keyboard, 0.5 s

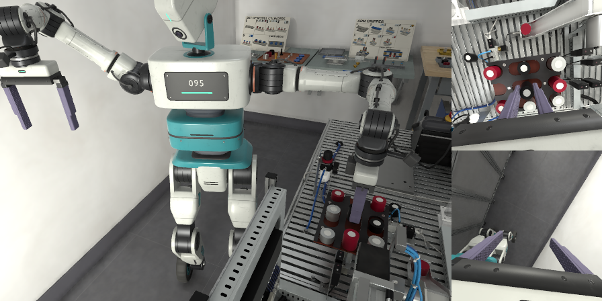R -488 353 742, 0 100 0, -99 0 12, 128. L 318 574 603, 0 100 0, -43 0 -90, 34. Base. Camera 716, -2 52 85, 100 4 0

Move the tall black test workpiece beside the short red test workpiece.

L> d29 r25 w61 x10
